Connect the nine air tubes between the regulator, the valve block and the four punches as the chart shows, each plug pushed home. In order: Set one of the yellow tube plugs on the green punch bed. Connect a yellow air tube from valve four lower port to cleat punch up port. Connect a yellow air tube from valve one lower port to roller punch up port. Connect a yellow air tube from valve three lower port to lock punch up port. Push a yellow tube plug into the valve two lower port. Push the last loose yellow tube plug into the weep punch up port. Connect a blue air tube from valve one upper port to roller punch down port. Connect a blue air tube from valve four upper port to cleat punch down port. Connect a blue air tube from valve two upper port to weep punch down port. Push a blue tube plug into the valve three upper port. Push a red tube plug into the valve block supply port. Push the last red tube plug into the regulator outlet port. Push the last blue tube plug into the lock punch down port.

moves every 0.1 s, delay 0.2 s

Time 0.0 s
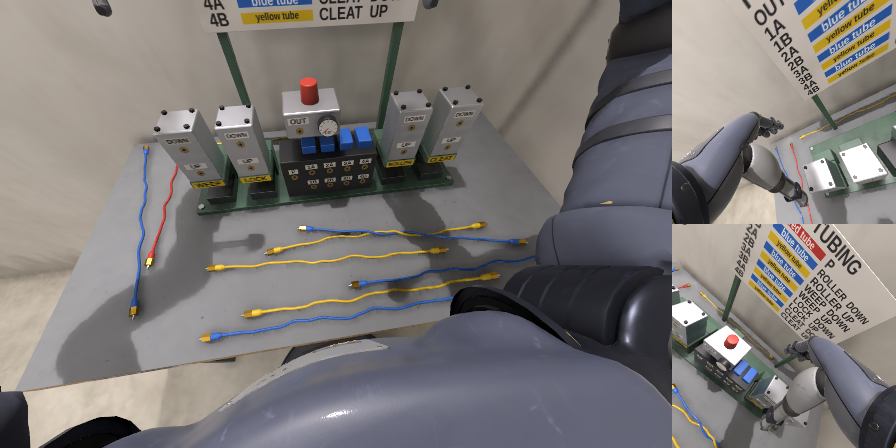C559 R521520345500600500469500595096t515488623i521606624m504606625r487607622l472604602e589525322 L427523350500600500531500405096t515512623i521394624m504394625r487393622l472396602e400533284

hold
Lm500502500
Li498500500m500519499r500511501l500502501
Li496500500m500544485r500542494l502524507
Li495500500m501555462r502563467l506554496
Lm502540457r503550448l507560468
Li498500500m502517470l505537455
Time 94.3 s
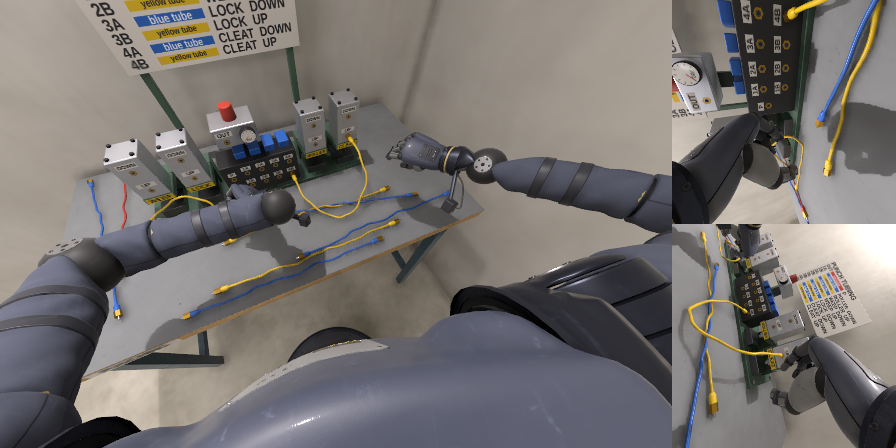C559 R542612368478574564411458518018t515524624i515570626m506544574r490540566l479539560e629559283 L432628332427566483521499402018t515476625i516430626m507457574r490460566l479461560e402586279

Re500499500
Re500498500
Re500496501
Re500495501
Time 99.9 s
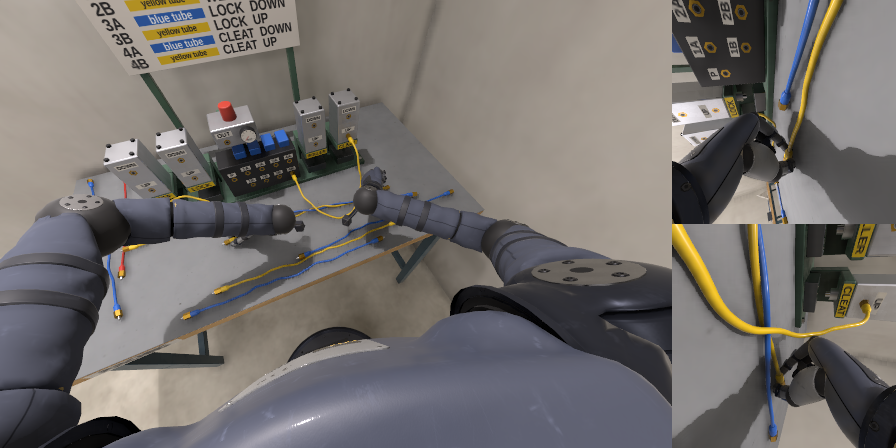C559 R540649374569564534456499590004t515534625i516561626m506544574r490540566l479539560e590606302 L424648325434565461550500414004t515467624i516439625m507457574r490460566l479461560e410572289

Rt502520493r500500497l501500497 Lt502478492i503522491m500500497r500500497l500500498
Ri503481493m500500497r500500497 Lt503473488i505527487l501500497
Rt502520492m500500497r500500497l501501497 Lt503474489i505526488m500500497r500500497
Rt503521492i504480492m500500497r500500497 Lm500500497r500500497l501499498
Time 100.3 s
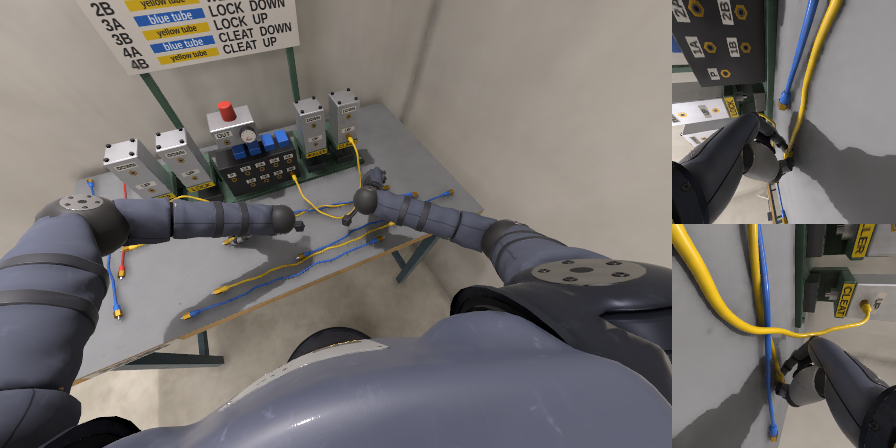C559 R540649374569564534456499590000t515536624i516559625m506544572r490540563l479539558e589606302 L424648325434564461550500414000t515464624i516442625m506457572r490460564l479461558e409572289

Rm500500497r500500497l500500498 Lt503476490i504524489m500500497l500499498
Rt502520492m500500497r500501497l500500498 Lt503477491i504523490m500500497r500500497l500500498
Rt502521492i501479491m500500497l500500498 Lt503479492i503521491m500500497l500500498
Rt503522491i500478490m500500497r500501498l500501498 L500501500500500500500t503480492i502520491m500500497r500499497l500499498
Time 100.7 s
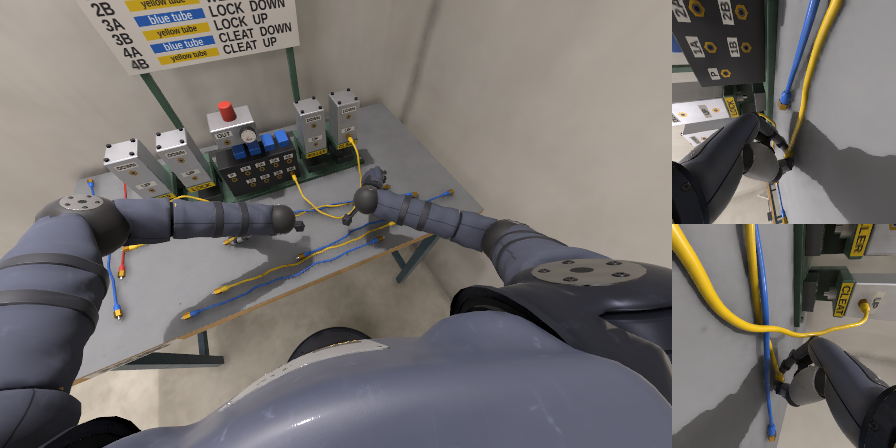C559 R540648375569564534457499590000t515537624i519559625m506544567r490540559l479540554e590606302 L424648325434564461550500414000t515464624i517442625m507457568r490460560l479460554e409572289

R498504499 Lt503481493i500519492m500500497l500499498
Rt505519492i498480491m500501498r500501499l500501499 Lt505483493m500499498
Lt507483494m500499498r500499499l500499499
R500502500499500500500 Lt507487496i501514495
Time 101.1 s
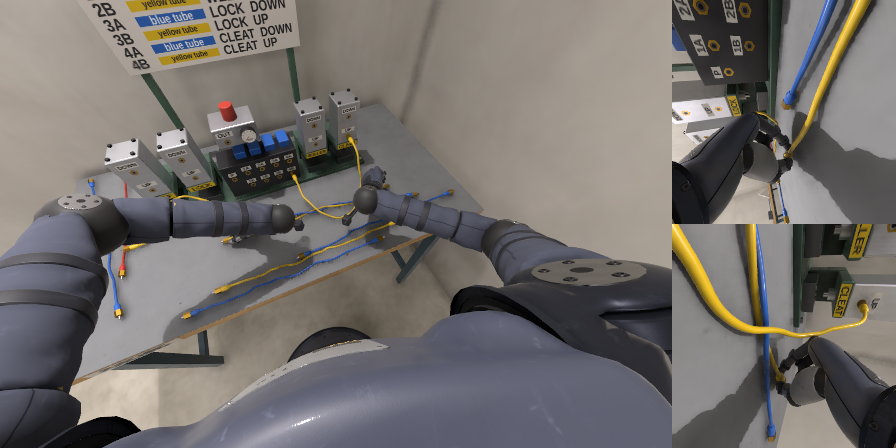C558 R540648375569564534456499590000t511538623i519558625m506544564r490541557l479541552e589606302 L424648325434564462550500414000t512463623i519442625m507456564r490459557l479459552e409572289

Rt506519493i503481492r499501499l500501499 Lt505488496i502512496m500499499r499498499
Lt504487496
hold
hold
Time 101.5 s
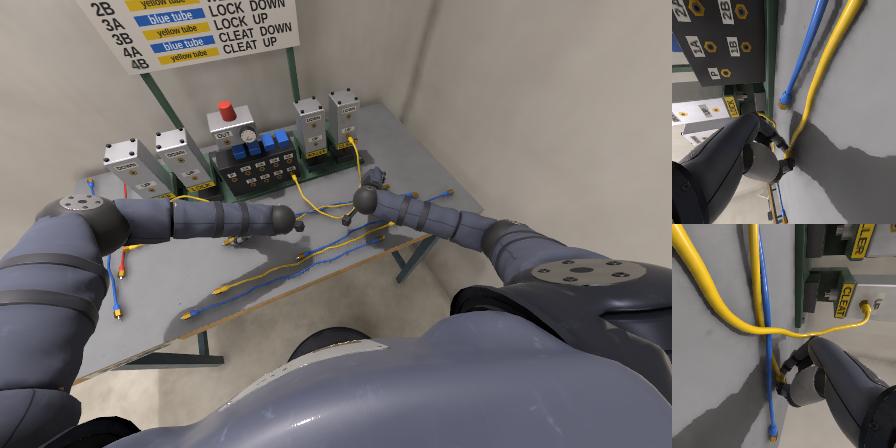C559 R539648374569564534456499590000t512537623i517558625m506545563r490542556l478542551e589606302 L424648325434564461550500414001t516465624i516442625m507455563r490458556l478458551e410572289

R500498500 L500497501
R499493499 L501491501
R499485500 L503484502t501486495i502513495
R498478500 L504478502
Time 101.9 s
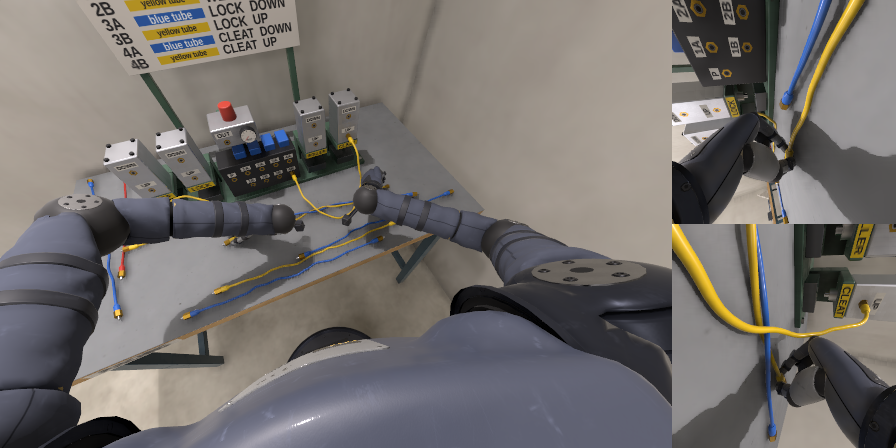C559 R540648374569564534456500590000t512537623i518558625m506545563r490542556l478542551e590606302 L424647325434564461550500414001t517465624i516442625m507455562r490457556l478458551e409572289

R497473499 L505480503500502500500i503514495
R496470497 L505485503500506500500t501484494i503515494
R495471498500499500500 L505490503500508500500i503516494
R494475499500498500500 L505493504500510499500t501483494i502517493
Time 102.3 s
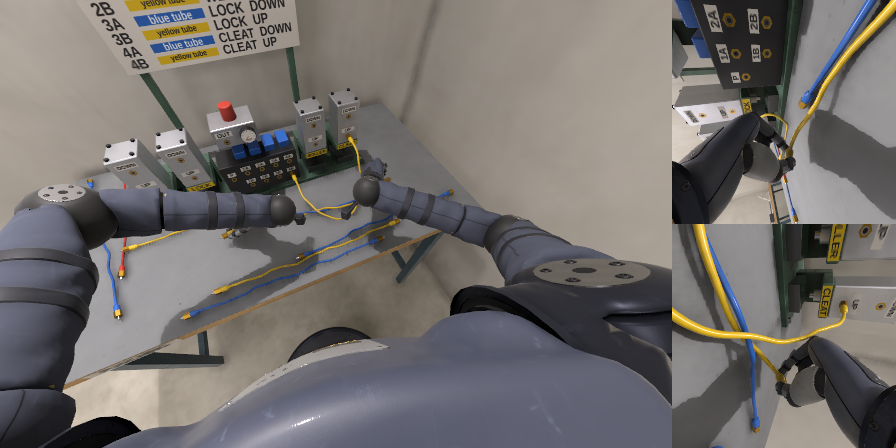C559 R539638374569564534456500590000t512537623i518558625m506545563r490542556l478542551e590604304 L426639326433565463548500412001t517465624i517442625m507455562r490457556l478458551e408567289

R494479499500496500500 L505495504500511499500i502518493
R493481498499494500500 L504496505500511499500t501482494e497489500
R491485497499492500500 L503496505500511499500
R490488497500491501500 L503496505500511499500
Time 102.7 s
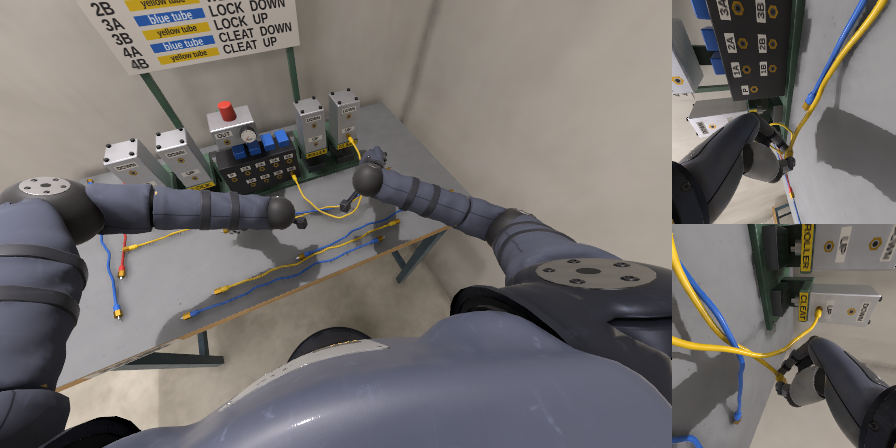C559 R536627373567564537452500588000t512537623i518558625m506545563r490542556l478542551e590602306 L428636328429565474534500406001t516464624i516442625m507455562r490457556l478458551e407564289

R490490496499490501500 L504496505500511499500t501484494i503517493
R490490497499489501500 L504496505500511500500t501485495i503516494
R490492497499489501500 L504496505500511499500t501486495i503515494
R491492497500489501500e509491501 L504495505501511499500
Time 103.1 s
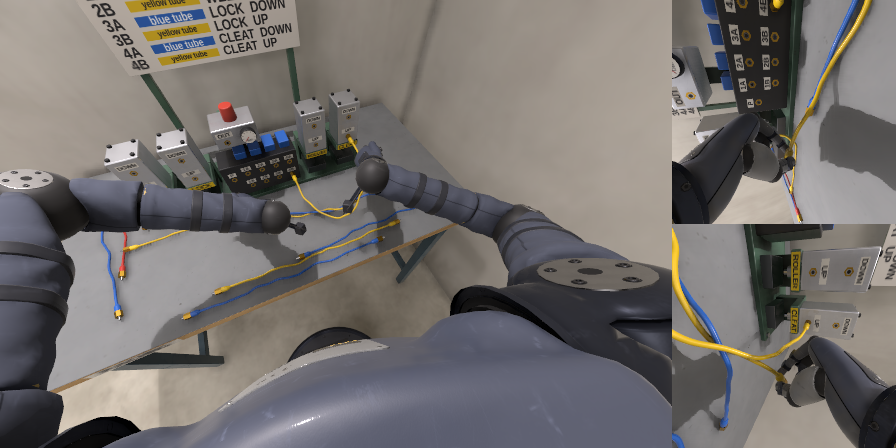C559 R531622372560566545440500580000t512537623i518558625m506545563r490542556l478542551e592600307 L429635331426566486518499402001t516464624i516442625m507455562r490457556l478458551e405560289

R490492497500489501500 L504496505501511499500t501487495
R490492497499489500500 L503496505500511499500t501486495
R490491498499489500500 L503496505500511499500t501484494i502515494
R490491498499489501500 L503496504500511499500t501482493i502517493e495490497
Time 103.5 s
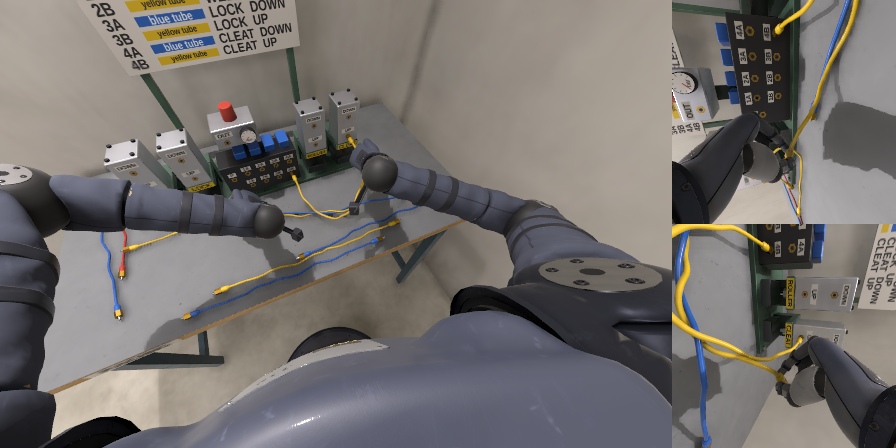C559 R526619371551566555427500568000t512537623i518558625m506545563r490542556l478542551e596596307 L431633334426567499501500400001t516465624i517442625m507455562r490457556l478458551e403557288

R491491497499489501500 L503496504500511499500t502481493i502518493e495489497
R491490497500488501500 L504496505500511499500
R491491497499488501500 L504497505500511499500
R491492498499489501500 L503497505500511499500
